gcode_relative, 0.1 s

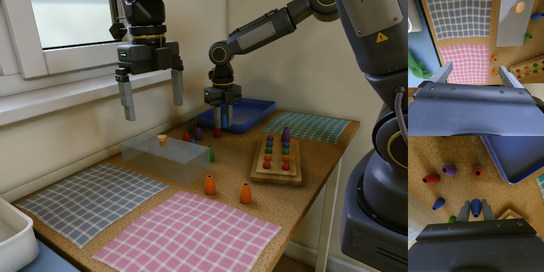R 608 -33 72, 0 0 -100, -37 -93 0, 28. L 486 323 235, 0 0 -100, 0 -100 0, 110. Base. Camera 24 669 397, 64 -67 -37, -73 -68 -4

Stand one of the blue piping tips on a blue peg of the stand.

T1 G91 G1 X-9.9 Y-1.7 Z9.3 A0.0 B-0.1 C0.3 S24.0
